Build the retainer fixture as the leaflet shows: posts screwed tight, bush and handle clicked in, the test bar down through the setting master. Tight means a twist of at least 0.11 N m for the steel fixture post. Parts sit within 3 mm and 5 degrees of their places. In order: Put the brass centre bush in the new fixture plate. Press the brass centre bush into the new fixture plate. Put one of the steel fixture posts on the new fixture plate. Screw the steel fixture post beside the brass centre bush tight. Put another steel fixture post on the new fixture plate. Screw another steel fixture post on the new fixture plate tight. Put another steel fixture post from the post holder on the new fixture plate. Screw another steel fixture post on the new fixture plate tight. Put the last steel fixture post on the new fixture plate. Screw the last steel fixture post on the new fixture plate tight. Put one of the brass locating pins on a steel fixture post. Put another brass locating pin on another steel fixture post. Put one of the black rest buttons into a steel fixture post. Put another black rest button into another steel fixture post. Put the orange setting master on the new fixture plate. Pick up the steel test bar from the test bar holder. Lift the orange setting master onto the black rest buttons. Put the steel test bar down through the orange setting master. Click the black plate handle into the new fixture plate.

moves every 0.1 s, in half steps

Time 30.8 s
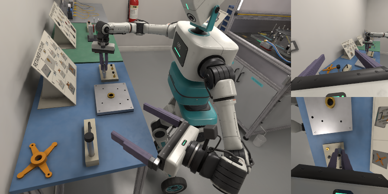C539 R448653498500600500400500497015e498598553 L499588336418507557557498582128e597631336

R501482498
R502466495
R512460479500494500500
R522464460500484500500e487476485
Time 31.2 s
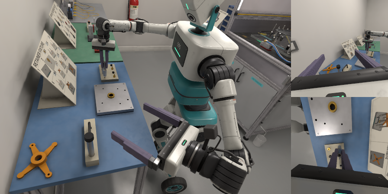C539 R450647495500600500400500493015e497596552 L499588336418507557557498582128e597631336

R527474449500474500500e486474483
R531484446500468500500e486482478
R535490437500466500500e484488471
R538494429500466500500e482484466
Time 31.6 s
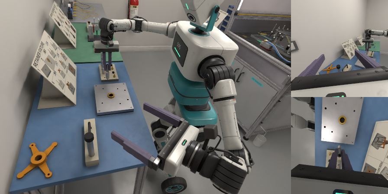C539 R457644482499600500405499470015e494592547 L499588336418507557557498582128e597631336

R542494420500466500500e479480458
R546496415498466499500
R546494415498466499500
R546494415500464500500
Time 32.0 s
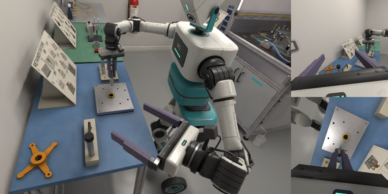C539 R466643464499600500416500446015e490589536 L499588336418507557557498582128e597632336

R545496417500464500500
R543496418500466500500e487478440
R539498426498466499500e490474443
R535502435498466499500
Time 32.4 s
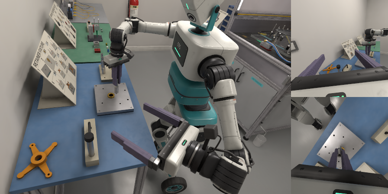C539 R476643447499600500433500425015e486586522 L499588336418507557557498582128e597631336

R532510442501470498500
R528512447500474500500
R521520461500478500500
R513524475500484500500
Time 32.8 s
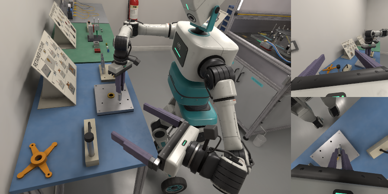C539 R481646437500600501448501414015e486587512 L499588336418507557557498582128e597631336

R507516488
hold
hold
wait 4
R499504502
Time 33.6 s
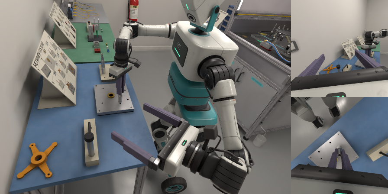C539 R482648436500600501450500413015e486588510 L499588336418507557557498582128e597631336

R499510502498498499500
R500514500
R500514500500508500500
R500510500500544500500
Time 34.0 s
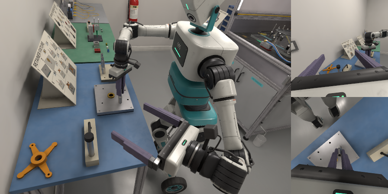C539 R481650436500600500449500414015e486589511 L499588336418507557557498582128e597631336

R500510500500582500500
R501510503500602500500
R501510503500606500500
R501510503501606498500
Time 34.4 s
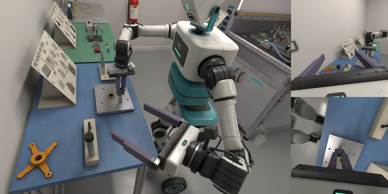C539 R482650436499600499406499467015e486590511 L499588336418507557557498582128e597631336

R499512502501606498500
R501512503501606498500
R501512503501606498500
R501512503501606498500
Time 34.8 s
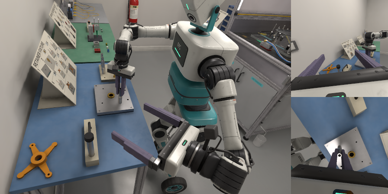C539 R481650436500600499410500544015e486591511 L499588336418507557557498582128e597631336

R501512503501606498500
R501512503501606498500
R501512503501606498500e503522497
R501512503501606498500
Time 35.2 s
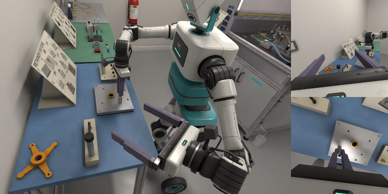C539 R481650436499600499468501595015e487594511 L499588336418507557557498582128e597631336

R501512503501606498500
R501512503501606498500e500502500
R501512503501606498500e498492499
R501512503501606498500e500500500
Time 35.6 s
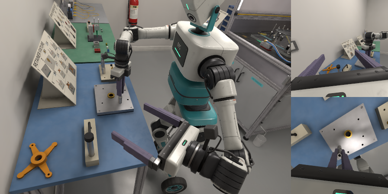C539 R481650436499600499545501589015e487594511 L499588336418507557557498582128e597632336

R501512503501606498500e502510496
R499512502501606498500e502510496
R499512502501598498500e502514495
R499512502501562498500e502510501
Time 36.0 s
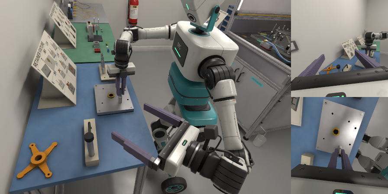C539 R481650436499600499594501533015e487595511 L499588336418507557557498582128e597631336

R501512503501524498500e502510496
Re501506498
hold
hold
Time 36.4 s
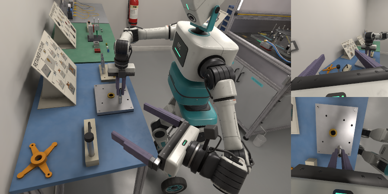C539 R481650436499600499597501523015e487596511 L499588336418507557557498582128e597631336

R501504503
R501496503501492498500
R501494503503456499500
R500494500502418501500
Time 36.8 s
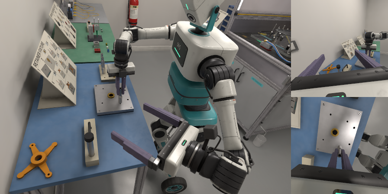C539 R481649437500600500590500545015e487595511 L499588336418507557557498582128e597631336

R501498498500398500500
R500498500500396500500
R500498500500396500500
R500498500500396500500
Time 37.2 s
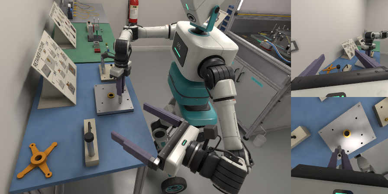C539 R482649436500600500532500595015e487592511 L499588336418507557557498582128e597631336

R500498500500396500500
R500498500499396502500
R500500500500396500500
R500500500500396500500
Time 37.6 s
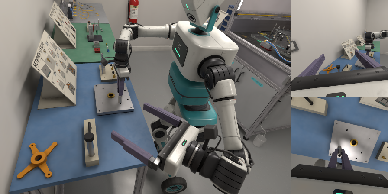C539 R482649436500600500455500589015e486591511 L499588336418507557557498582128e597631336

R500498500500396500500
R500498500500396500500
R500498500500396500500
R500500500500394500500
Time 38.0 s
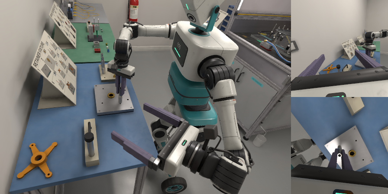C539 R481649436500600500405500531015e486589511 L499588336418507557557498582128e597631336

R500500500500394500500
R500498500500396500500
R500498500500396500500
R500498500500396500500
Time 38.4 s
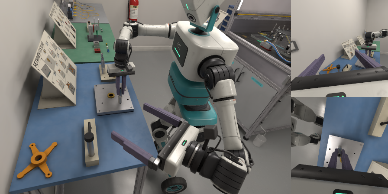C539 R482649436500600500411500454015e486588511 L499588336418507557557498582128e597631336

R500498500500396500500
R500498500500402500500
R500500500500440500500
R500500500502480501500
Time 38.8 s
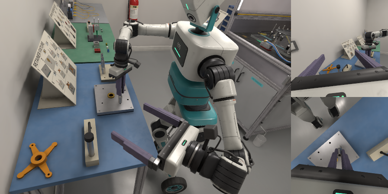C539 R481649436500600499450500414015e486587512 L499588336418507557557498582128e597631336

hold
R500498500500500500500
hold
hold
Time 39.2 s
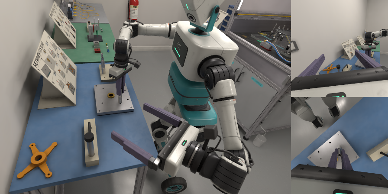C539 R481649436500600500450500413015e486587511 L499588336418507557557498582128e597631336

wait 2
R500498500500498500500
R502500501
hold
R503500499
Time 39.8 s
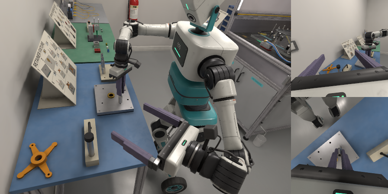C539 R482649436500600500451500413015e486587512 L499588336418507557557498582128e597631336

R503500499
R500502500
R500504500
R500506500
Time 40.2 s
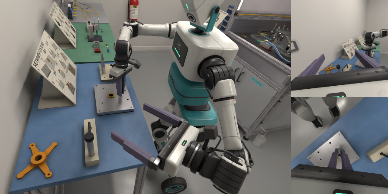C539 R482650436500600500451500413015e486587511 L499588336418507557557498582128e597631336

R500506500
hold
hold
R500502500
R500504500500508500500
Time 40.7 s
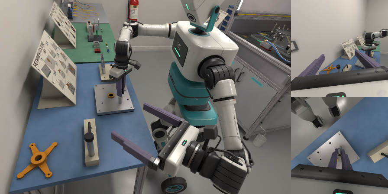C539 R482651436500600500451500413015e486588511 L499588336418507557557498582128e597631336

R500504500500544500500
R500506500500582500500
R500506500500602500500
R500506500500606500500
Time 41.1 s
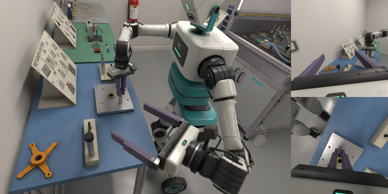C539 R482651436500600500414500449015e486588511 L499588336418507557557498582128e597631336

R500506500500606500500
R500506500500606500500
R500506500500606500500
R500506500500606500500e502518501
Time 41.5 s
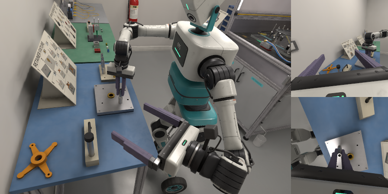C539 R482651436500600500403500525015e486589511 L499588336418507557557498582128e597631336

R500506500500606500500
R500506500500606500500
R500506500500606500500
R500506500500606500500
